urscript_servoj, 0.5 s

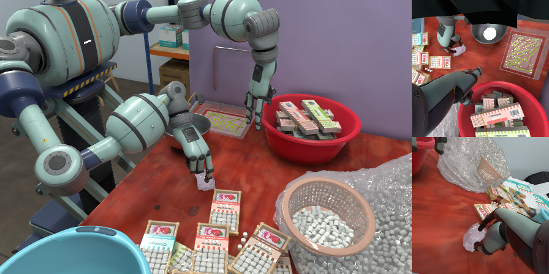R joints 58 29 -63 110 27 -114 93, 542 -137 24, -1 1 -100, 81 -59 -1, 7, tips 15 36 124, 21 80 125, 6 35 74, -10 32 70. L joints 102 -2 -96 40 91 -91 -87, 691 62 185, 49 56 -67, 37 56 74, 0, tips 55 -103 75, 27 -144 97, 5 -41 64, -18 -145 97. Torso joints 229. Camera 816 -736 575, -32 77 -55, 92 39 0
servoj([1.0054, 0.4976, -1.1063, 1.9286, 0.4663, -1.9890, 1.6275]) # right
rq_move(237) # right
set_thumb([0.015, 0.036, 0.124]) # right
set_index([0.021, 0.080, 0.125]) # right
set_middle([0.006, 0.035, 0.074]) # right
set_ring([-0.010, 0.032, 0.070]) # right
servoj([1.7816, -0.0291, -1.6820, 0.6988, 1.5928, -1.5929, -1.5131]) # left
rq_move(255) # left
set_thumb([0.055, -0.103, 0.075]) # left
set_index([0.027, -0.144, 0.097]) # left
set_middle([0.005, -0.041, 0.064]) # left
set_ring([-0.018, -0.145, 0.097]) # left
set_torso([0.229])

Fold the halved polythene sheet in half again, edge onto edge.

servoj([1.0452, 0.5182, -1.0637, 1.9151, 0.5049, -1.9965, 1.5773]) # right
rq_move(238) # right
set_thumb([0.015, 0.035, 0.125]) # right
set_index([0.021, 0.080, 0.126]) # right
set_ring([-0.010, 0.032, 0.069]) # right
set_index([0.027, -0.143, 0.097]) # left
set_ring([-0.018, -0.144, 0.097]) # left
